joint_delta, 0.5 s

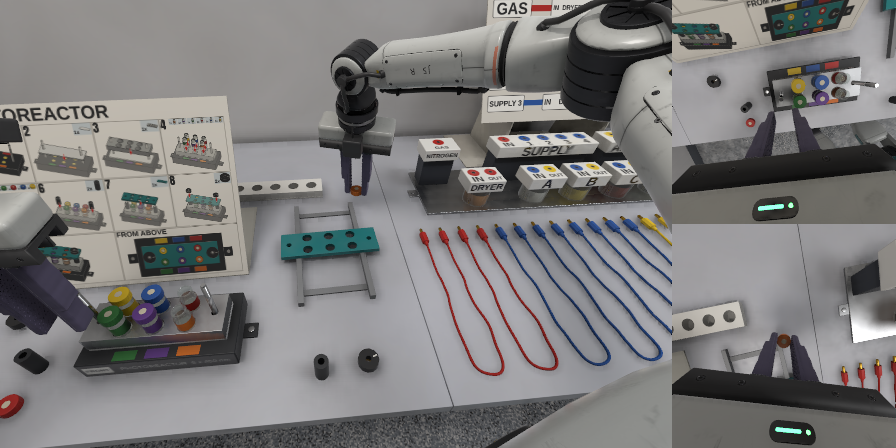R joints 108 33 -121 68 -80 72 71, 621 -306 56, 17 -13 -98, -63 -77 0, 24. L joints 101 41 -90 101 -80 95 -139, 455 174 122, 1 -1 -100, -34 -94 1, 32. Torso joints 254. Base. Head -25 43. Camera 145 -36 449, 67 -31 -68, -42 -91 0

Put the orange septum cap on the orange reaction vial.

R607445530683538556664476 L444670449546432436369500 T498 B500500500
